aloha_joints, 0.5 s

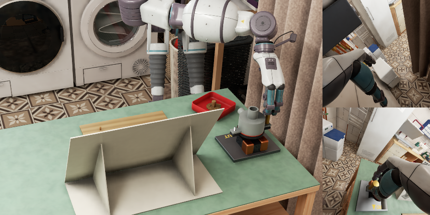R joints 93 7 -81 73 39 -79 70, 850 157 142, 0 -1 -100, 100 -6 0, 19, tips 20 38 154, 34 78 155, 8 76 154. L joints 34 46 37 87 49 -95 -27, 572 776 198, 0 0 -100, -100 0 0, 119, tips 21 13 152, 30 -130 154, 6 -130 154. Torso joints 514. Camera 2231 -367 1035, -84 11 -53, 11 99 2
[0.602, 0.804, 0.644, 1.517, 0.854, -1.659, -0.473, 1.00, 0.021, 0.013, 0.152, 0.030, -0.130, 0.154, 0.006, -0.130, 0.154, 1.626, 0.127, -1.407, 1.271, 0.682, -1.384, 1.222, 0.16, 0.020, 0.038, 0.154, 0.034, 0.078, 0.155, 0.008, 0.076, 0.154, 0.514]

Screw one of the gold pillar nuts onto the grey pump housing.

[0.600, 0.803, 0.642, 1.514, 0.852, -1.657, -0.475, 1.00, 0.021, 0.013, 0.152, 0.030, -0.130, 0.154, 0.006, -0.130, 0.154, 1.635, 0.229, -1.396, 1.225, 1.162, -0.963, 0.242, 0.23, 0.020, 0.033, 0.152, 0.034, 0.082, 0.154, 0.009, 0.080, 0.153, 0.515]
